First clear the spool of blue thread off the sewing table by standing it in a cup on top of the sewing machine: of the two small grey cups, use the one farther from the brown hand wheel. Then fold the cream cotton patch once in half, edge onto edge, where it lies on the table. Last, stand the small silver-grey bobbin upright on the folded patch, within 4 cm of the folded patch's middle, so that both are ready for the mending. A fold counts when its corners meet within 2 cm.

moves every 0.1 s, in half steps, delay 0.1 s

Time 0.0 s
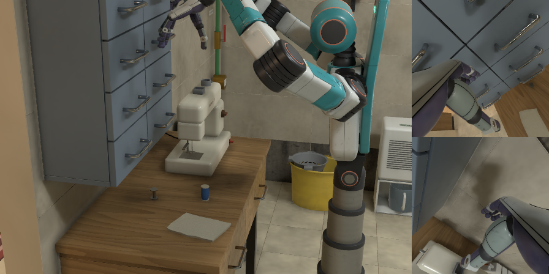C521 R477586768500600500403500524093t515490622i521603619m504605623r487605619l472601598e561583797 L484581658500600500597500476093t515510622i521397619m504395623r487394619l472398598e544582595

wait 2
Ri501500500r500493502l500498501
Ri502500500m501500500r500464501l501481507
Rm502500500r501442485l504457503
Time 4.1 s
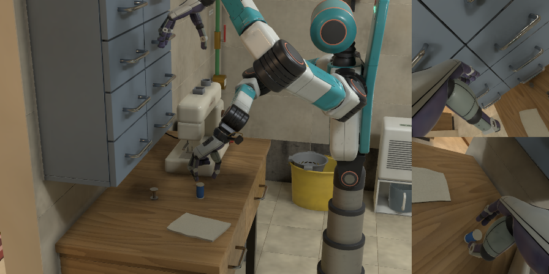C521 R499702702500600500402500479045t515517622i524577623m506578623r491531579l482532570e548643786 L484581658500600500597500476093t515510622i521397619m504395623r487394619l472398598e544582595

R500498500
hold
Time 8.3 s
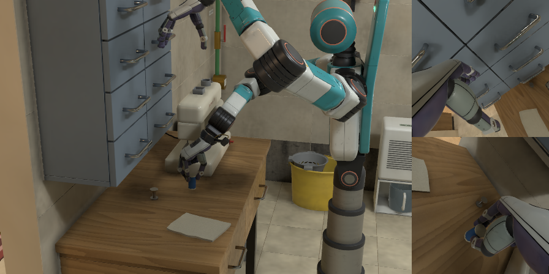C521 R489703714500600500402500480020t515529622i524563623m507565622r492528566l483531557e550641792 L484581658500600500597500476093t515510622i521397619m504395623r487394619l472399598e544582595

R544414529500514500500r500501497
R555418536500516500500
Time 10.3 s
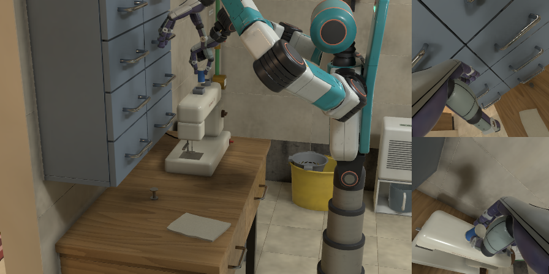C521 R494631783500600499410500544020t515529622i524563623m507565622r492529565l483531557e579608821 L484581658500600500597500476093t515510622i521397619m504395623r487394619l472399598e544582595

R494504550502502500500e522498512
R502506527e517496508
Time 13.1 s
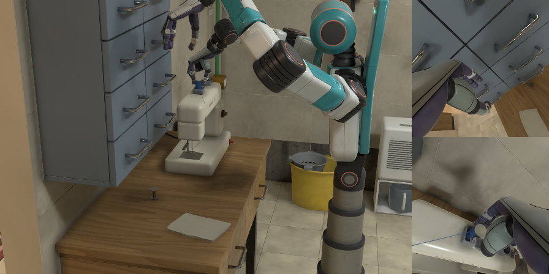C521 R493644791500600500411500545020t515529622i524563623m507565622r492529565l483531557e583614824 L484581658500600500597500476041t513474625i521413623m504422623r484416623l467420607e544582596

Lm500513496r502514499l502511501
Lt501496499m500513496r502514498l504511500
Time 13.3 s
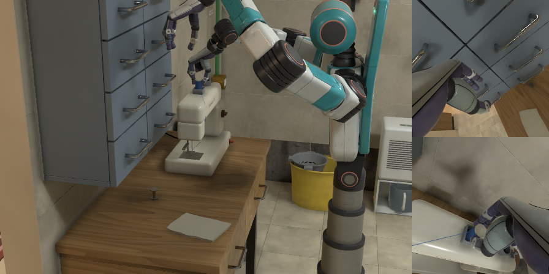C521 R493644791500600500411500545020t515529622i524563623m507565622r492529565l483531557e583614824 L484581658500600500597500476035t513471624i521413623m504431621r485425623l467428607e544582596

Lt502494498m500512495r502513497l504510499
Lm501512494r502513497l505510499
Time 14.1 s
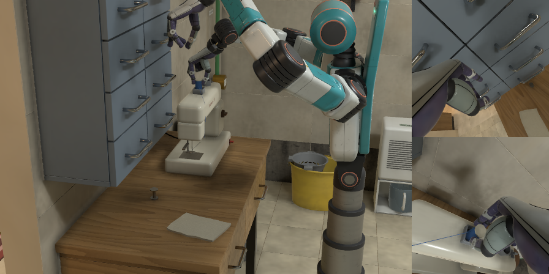C521 R493644791500600500411500545024t515527622i524564623m506567623r492528565l483531557e583614824 L484581658500600500597500476014t515465622i521412623m505459606r490457613l477453603e544582596

Rt500497500i500504500m500503500 Lm500508491r501510492l504509494
Rt500493500i500511500m500507500r500500503l500500503 Lm500507490r501509492l503508494
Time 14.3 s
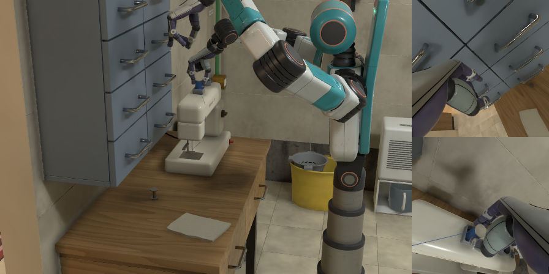C521 R493644791500600500411500545025t515526622i524565623m506567623r492528565l483531557e583614824 L484581658500600500597500476012t515465622i521412623m505464600r490464609l479459600e544582596

Rt500491500i500513500m500510500r499501506l500500505 Lm500506491
Ri500509500l500499507 Lm500504492r501504495l503503496
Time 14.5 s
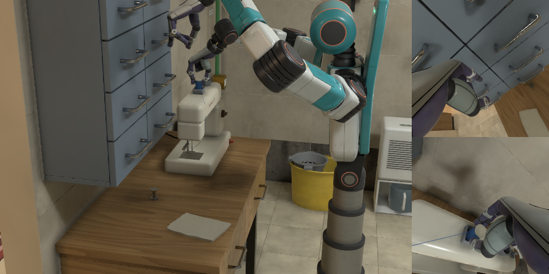C521 R493644791500600500411500545034t515523622i524571623m506572623r492528567l483531558e583614824 L484581658500600500597500476011t516466622i521412623m505467596r491469604l480464596e544582596

Rl499501508 Lm500503493r501502496l503502496
Rt500499500r500501503 Lm500502494r500502496l503502497
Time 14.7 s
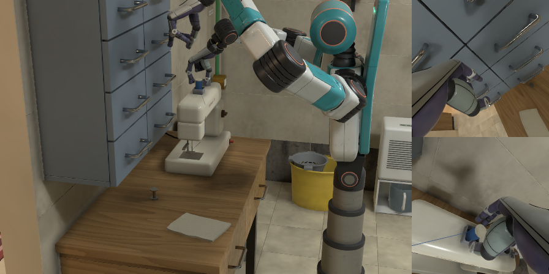C521 R493644791500600500411500545044t515518622i524577623m506577623r492529571l483530563e583614824 L484581658500600500597500476010t516466622i521412623m505469592r491471601l480466594e544582596

Rr500501503l500501504 Lm501502494r500501496l503502496
Rr500501503 Lt499499500r500501496l503502496
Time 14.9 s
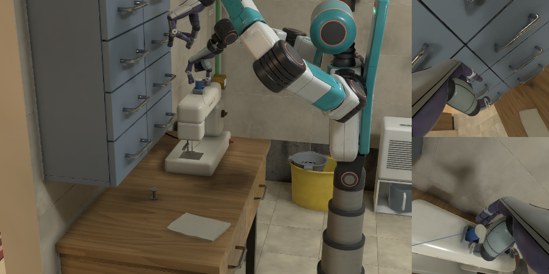C521 R493644791500600500411500545046t515517622i524578623m506578623r492530573l482531566e583614824 L484581658500600500597500476010t516466622i521412623m505470589r491473599l481467592e544582596

Rr500501503l500501502 Lr500501496
Rr500501503l500501502 Lm500501497r500501496l503502496
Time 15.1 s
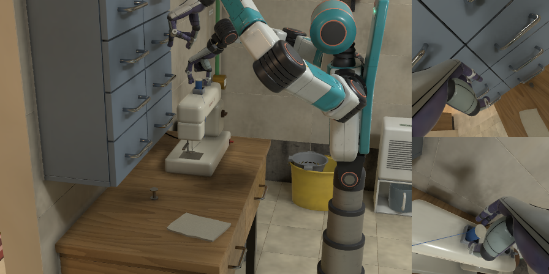C521 R493644791500600500411500545045t515517622i524578623m506578623r492530575l482531567e583614824 L484581658500600500597500476010t516466622i521412623m506470588r492473596l481468590e544582596

Rl500501502 Lr500501496l503501496
Rl500501503 Lm500501497r500501496l503501496
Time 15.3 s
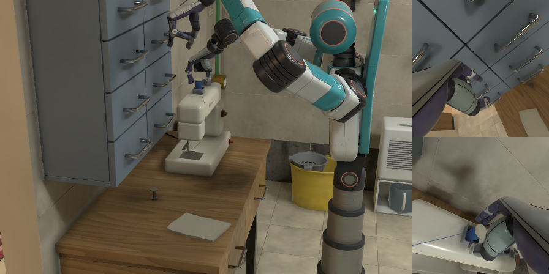C521 R493644791500600500411500545045t515517622i524578623m506578623r492531577l482532568e583614824 L484581658500600500597500476010t516466622i521412623m506470588r492474593l481469588e544582596

R500498498 Lr500501496l503501496
R500486498 L502510500r500501496l503501496
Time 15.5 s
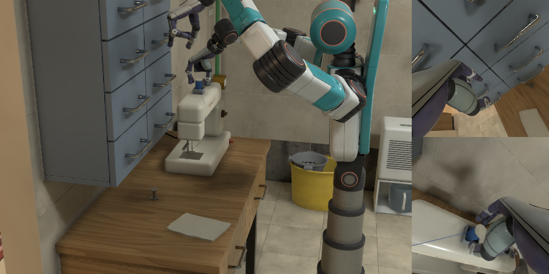C521 R493644791500600500411500545045t515517622i524578623m506578623r492531578l482532570e583614824 L484581658500600500597500476010t516466622i521412623m506470587r492475591l481470586e544582596

R500470498 L502522499502502499500r500500496l503501496
R503452497l501500500 L500538498504502499500r500500496l503501496
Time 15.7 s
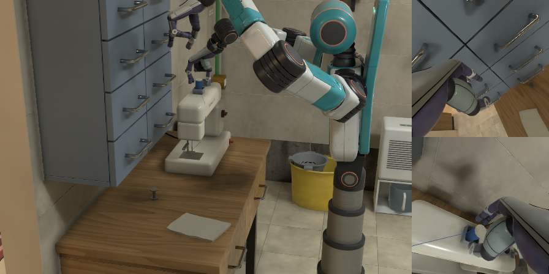C521 R492642791500600500411500545045t515517622i524578623m506578623r492531578l481533571e583612824 L484583658500600500597500476010t516466622i521412623m506470587r492476588l481470584e544584595

R509446488498500501500 L501554496505502497500r500500496l503501496
R526470463495500503500 L503570497507504496500r500500496l503501496e512534470
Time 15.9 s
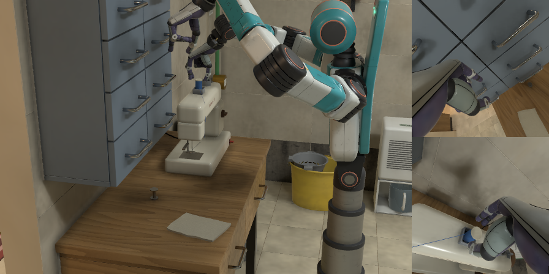C521 R493637790500600500411500545045t515517622i524578623m506578623r492531578l482533570e582610823 L484588658501600502597500475010t516466622i521412623m506470587r492476585l482471582e544587592

R543502436493500502500 L502580499507504496500r500500496l503501496
R552520424493500502500 L503584497507504498500r499500496l503500496
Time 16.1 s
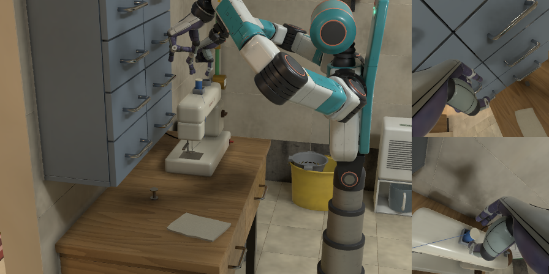C521 R496635785498600498411500545045t515517622i524578623m506578623r492531578l482532570e583610824 L485596658503600504596499474010t516466622i521412623m506470587r492476583l482472580e546592588

R553526420493500502500 L503584497509504496500r499500496l502500496
R551528418491500504500 L502584499509504496500r499499496l502500496
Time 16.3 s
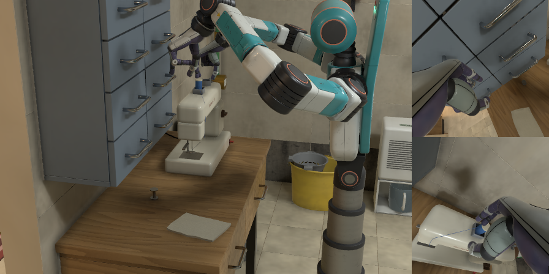C521 R502637776497600495411500545045t515517622i524578623m506578623r492531578l482532570e583611824 L485606657504600507596498472010t516466622i521412623m506470587r492476580l482472578e547597585

R547534417491500504500 L502584499507504496500r500499496l502500496
R539542417491500502500 L503584497507504496500r500499496l503500496
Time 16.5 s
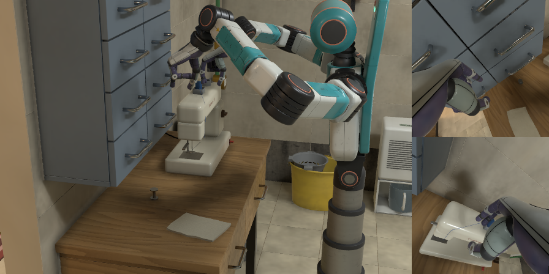C521 R507641766495600492411499545045t515517622i524578623m506578623r492531578l482532570e581612823 L485616657506599510596498471010t516466622i521412623m506470587r492476577l481472576e549602582

R531548417491498502500 L503584497507504496500r500499496l503500496
R520554418491498502500 L502584499507506496500r499499497l502500496
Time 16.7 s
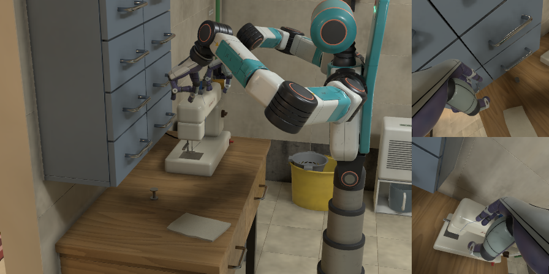C521 R511646757494599489411500545045t515517622i524578623m506578623r492531578l482532570e577614821 L485625657508599513595497469010t516466622i521412623m506470587r492475575l482472574e551606580

R511560422491500504500 L502584499509506498500l502500496e523526483
R502566426491500504500 L503584497509504498500l502499496
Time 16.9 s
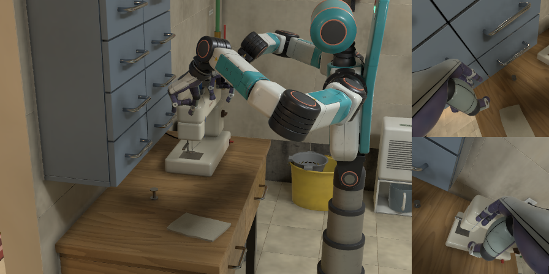C521 R513652748493599486411500545045t515517622i524578623m506578623r492531578l482532570e571617818 L486635657509598515594496467010t516466622i521412623m506470587r492474572l482472572e554609578

R493570430493500504500 L503584497507504496500l502499496
R481572436493500504500 L502586499507504496500l502499496
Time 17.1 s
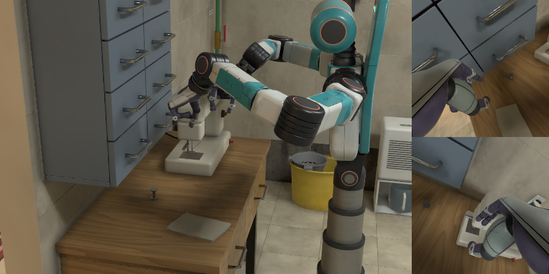C521 R513660740491598483411500545045t515517622i524578623m506578623r492531578l482532570e566622813 L486644657511598518594496465010t516466622i521412623m506470587r492474571l482472571e556612576

R470574439491498504500 L502584499509504496500l502499496
R460572447491498504500 L502582499509504496500l502499496
